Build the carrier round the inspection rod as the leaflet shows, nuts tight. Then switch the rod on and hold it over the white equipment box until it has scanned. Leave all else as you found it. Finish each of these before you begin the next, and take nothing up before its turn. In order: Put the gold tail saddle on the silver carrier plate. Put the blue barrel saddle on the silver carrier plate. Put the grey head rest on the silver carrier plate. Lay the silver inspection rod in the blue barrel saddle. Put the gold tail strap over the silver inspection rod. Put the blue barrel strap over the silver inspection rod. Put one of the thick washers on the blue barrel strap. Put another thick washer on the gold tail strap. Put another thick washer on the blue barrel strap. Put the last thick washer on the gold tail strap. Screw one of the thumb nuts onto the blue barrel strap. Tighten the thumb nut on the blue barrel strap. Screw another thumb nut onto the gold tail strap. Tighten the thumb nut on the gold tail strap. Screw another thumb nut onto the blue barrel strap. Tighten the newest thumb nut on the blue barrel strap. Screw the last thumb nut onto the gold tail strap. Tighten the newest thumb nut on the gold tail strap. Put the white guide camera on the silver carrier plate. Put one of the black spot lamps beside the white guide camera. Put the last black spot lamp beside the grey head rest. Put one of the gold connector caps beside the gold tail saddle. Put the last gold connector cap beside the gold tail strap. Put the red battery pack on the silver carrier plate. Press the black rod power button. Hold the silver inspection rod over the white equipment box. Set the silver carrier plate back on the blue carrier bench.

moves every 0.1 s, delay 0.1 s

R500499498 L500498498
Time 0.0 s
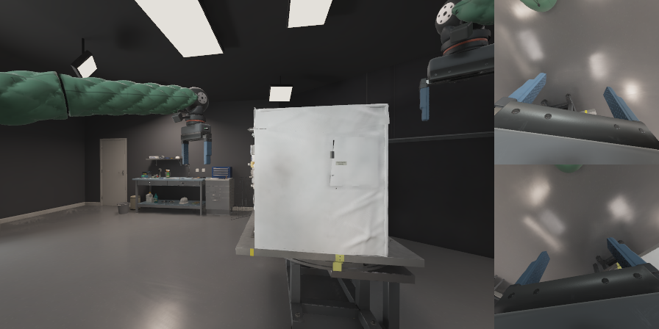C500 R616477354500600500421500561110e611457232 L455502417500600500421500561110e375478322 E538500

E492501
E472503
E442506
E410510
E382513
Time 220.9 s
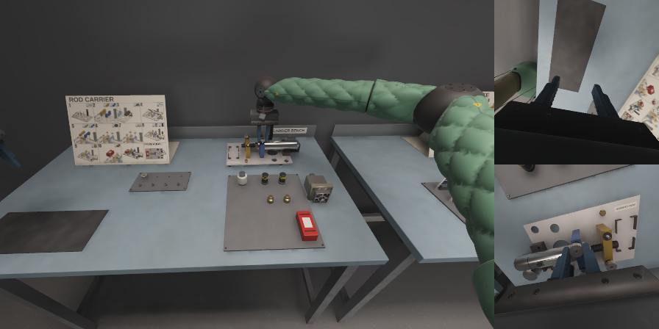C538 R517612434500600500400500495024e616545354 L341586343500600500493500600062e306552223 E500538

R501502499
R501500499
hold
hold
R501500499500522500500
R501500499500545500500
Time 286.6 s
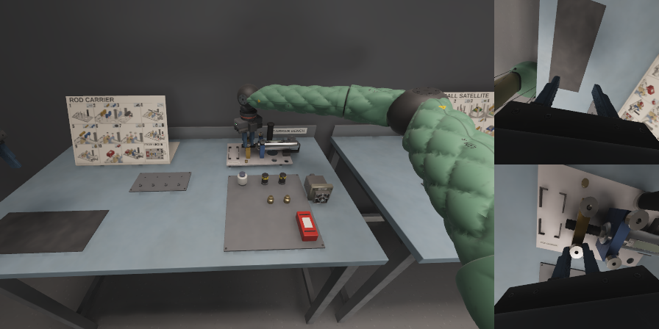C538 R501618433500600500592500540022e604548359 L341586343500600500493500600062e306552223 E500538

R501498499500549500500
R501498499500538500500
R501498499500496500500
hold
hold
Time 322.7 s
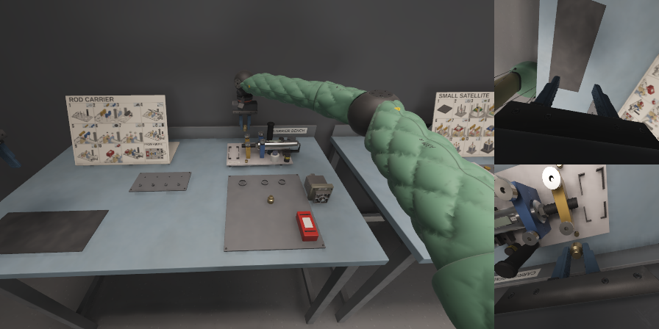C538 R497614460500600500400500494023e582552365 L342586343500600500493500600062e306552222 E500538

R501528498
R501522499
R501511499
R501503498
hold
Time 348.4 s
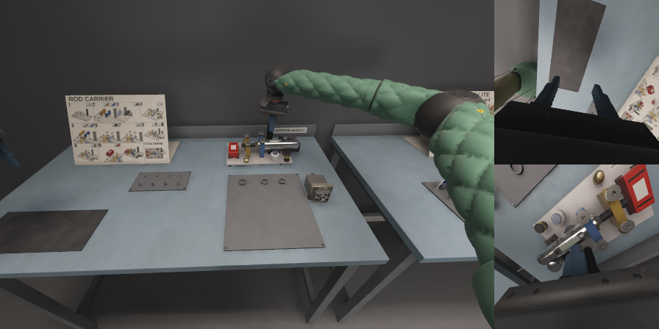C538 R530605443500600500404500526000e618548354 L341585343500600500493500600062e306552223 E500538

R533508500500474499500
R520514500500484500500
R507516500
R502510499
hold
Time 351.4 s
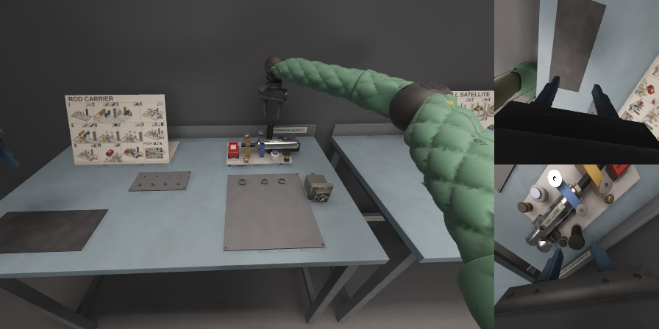C538 R528598462500600500411500545054e604545359 L341585343500600500493500600062e306552222 E500538

hold
R502506498
R501512498
R501519499
R501522499
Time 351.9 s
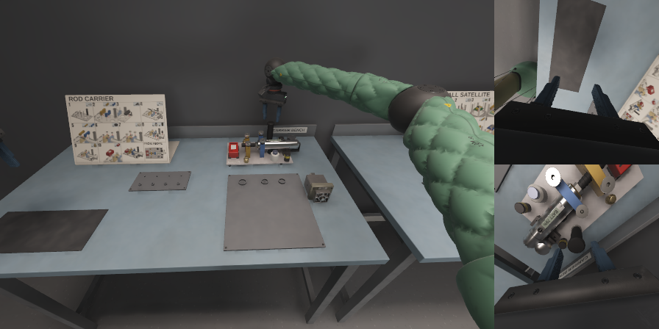C538 R528602462500600500411500545054e604547359 L341585343500600500493500600062e306552223 E500538

R501528499
R501531498
R501531498
R501527499
R501521499
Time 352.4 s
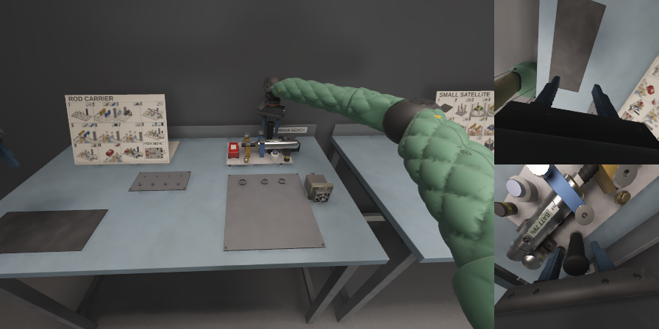C538 R528618461500600500411500545054e604554359 L341585343500600500493500600062e306552222 E500538

R501514499
R501510498
R501507498
R501503499
R501501499500500500460
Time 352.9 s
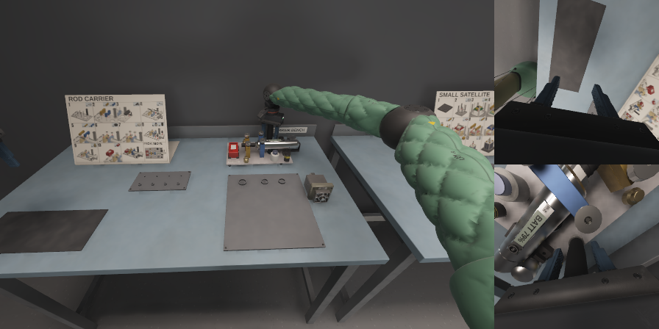C538 R528625461500600500411500545054e604559360 L341585343500600500493500600062e306552222 E500538

R501501499500500500460
R501501499500500500460
R501501499500500500460
R501501500500500500470
hold
hold
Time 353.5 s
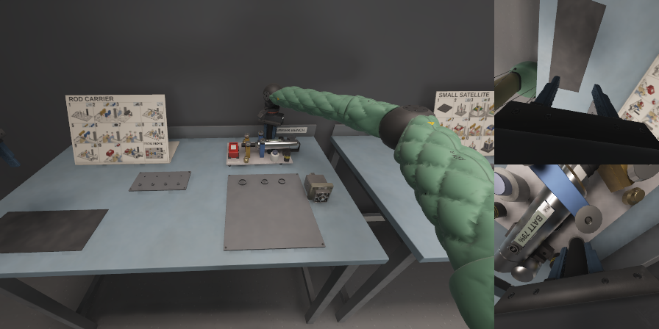C538 R528625462500600500411500545030e604559360 L341585343500600500493500600062e306552223 E500538

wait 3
R501493500
R501484500
R501471499
R501456499
R501446497
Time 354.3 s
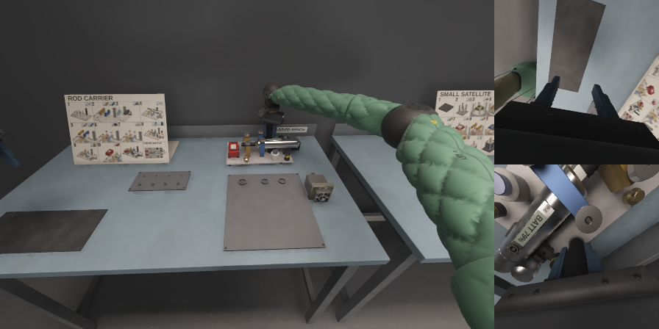C538 R528623461501600502411500545031e605557358 L341585342500600500493500600062e306552221 E500538

R499436494
R500440491494500505500
R501449488e492488502
R503458482e499489499
R506460475e505488497
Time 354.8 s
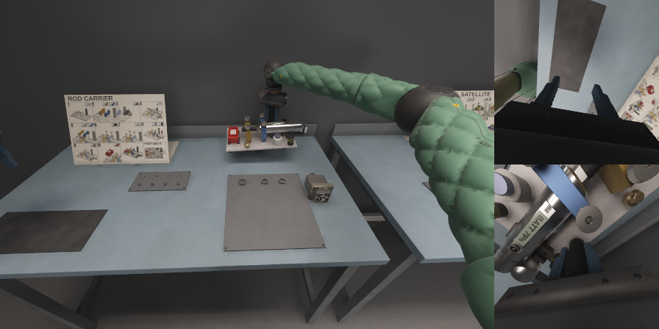C538 R528600459503600505411501545031e608546357 L341585342500600500493500600062e306551221 E500538

R508463464e515493493
R509467455e521493490
R511474448e526496487
R512480446e527502486
R511482447e525501486
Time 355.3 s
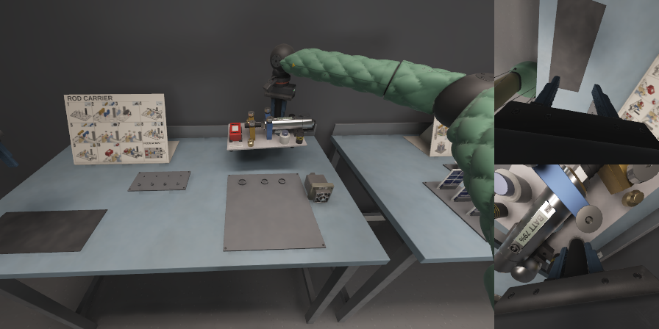C538 R533587439503600506411500545031e624538349 L341585342500600500493500600062e306551221 E500538

R511484446e526501484
R511483446e524500484
R512482445e524500483
R512482445e524501482
R512482445e523502482
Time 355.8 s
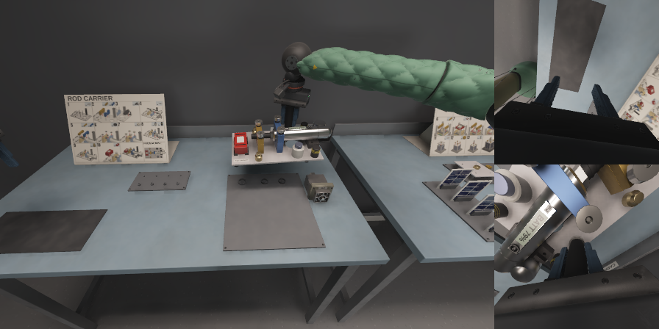C538 R539583411503600506411500545030e642536337 L341585342500600500493500600062e306551221 E500538

R511483445e522503482
R511483446e520501482
R511484445e521501480
R511484446e520501480
R511484445e520501479
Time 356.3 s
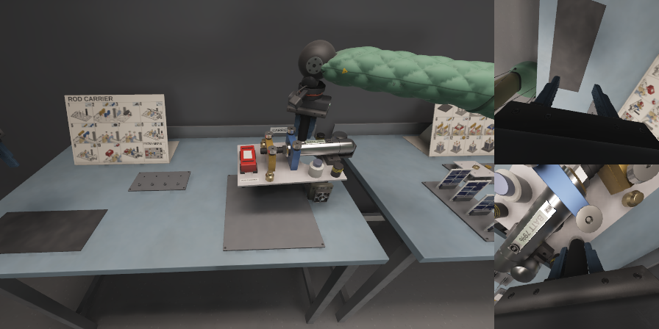C538 R545579384503600506411500545030e657536325 L341585343500600500493500600062e305552222 E500538

R512483446e520500478
R512484446e520501477
R511484446e519501477
R511485447e518502477
R510484448e517501477
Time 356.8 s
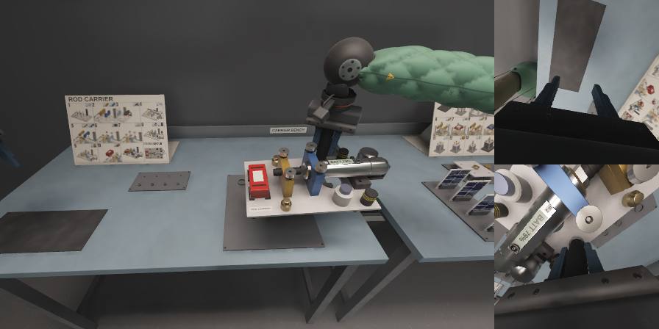C538 R552576356503600506411500545030e668535312 L341585343500600500493500600062e305552223 E500538

R509485453e515501479
R508487460e513501481
R506488471e510501486
R504489480e506501491
R502490489e504502495
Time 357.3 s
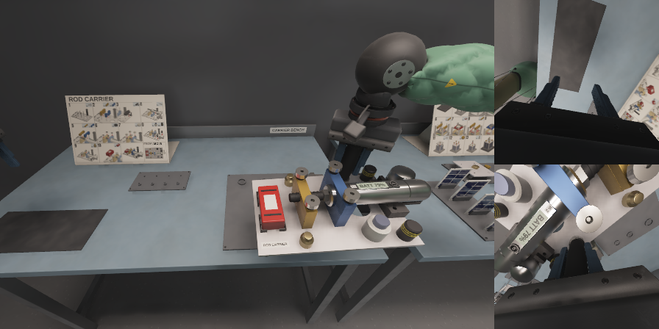C538 R556572334503600506410500545030e676534301 L340585343500600500493500600062e305552224 E500538

R500492495e503503498
Re501502500
R499491498492501505500
R500491497490500506500
hold
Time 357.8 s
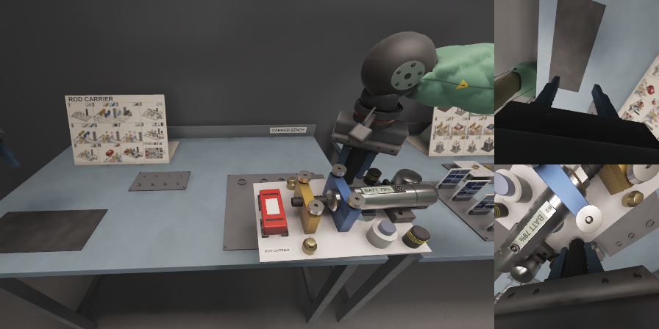C538 R557572332503600504411501545030e676534299 L340585343500600500493500600062e305552223 E500538

hold
hold
hold
R499491496
R499492495493500505500
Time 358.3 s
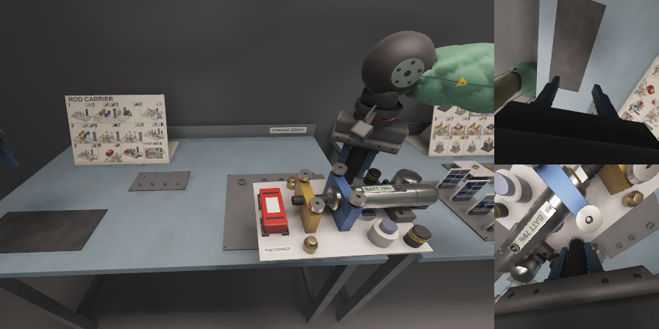C538 R557572332502600502411500545030e677534299 L340585343500600500493500600062e305552223 E500538

R499492496492500505500
hold
hold
hold
E501494
